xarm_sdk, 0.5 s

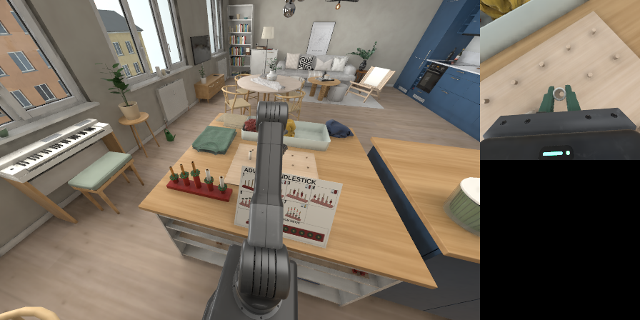R 804 -22 97, 46 -25 -85, -48 -88 0, 21. Base. Head 15 40. Camera -85 22 755, 74 19 -65, 25 -97 0
arm.set_servo_cartesian([804.1, -22.3, 97.0, 180.0, -31.8, -28.4])
arm.set_gripper_position(160)
base.move(0.0, 0.0, 0.0)
head.move(14.7, 40.1)

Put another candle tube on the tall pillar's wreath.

arm.set_servo_cartesian([765.4, 24.0, 117.9, 179.9, -31.7, -25.3])
arm.set_gripper_position(94)
base.move(-0.1, 0.0, 0.0)
head.move(14.5, 40.1)
